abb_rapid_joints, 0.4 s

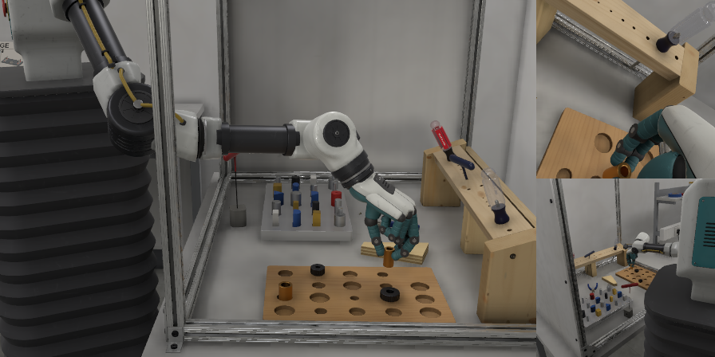R joints 7 41 75 19 -54 37, 447 -584 864, 0 0 -100, 78 -63 0, 10, tips 15 33 124, 24 57 125, 6 59 125, -10 43 56, -22 42 51. Torso joints 439. Base. Camera -103 -1399 1315, 35 88 -32, 93 -38 -1
MoveAbsJ [7.3,40.7,74.6,19.0,-53.9,36.8], vmax, fine, tool0;
g_MoveTo 9.6;
Set_thumb [14.9,33.4,124.2];
Set_index [24.1,57.0,125.0];
Set_middle [6.5,58.9,125.3];
Set_ring [-10.0,43.2,55.6];
Set_little [-21.8,42.0,50.5];
Set_torso [438.8];
Set_base [0.0,0.0,0.0];

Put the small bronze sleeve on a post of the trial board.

MoveAbsJ [4.9,42.2,83.4,23.6,-57.1,31.3], vmax, fine, tool0;
g_MoveTo 0.0;
Set_thumb [15.5,47.4,120.0];
Set_index [22.2,51.1,123.5];
Set_middle [6.1,51.9,122.3];
Set_ring [-10.1,43.5,55.5];
Set_little [-21.1,41.3,51.1];
Set_base [0.0,0.2,0.0];
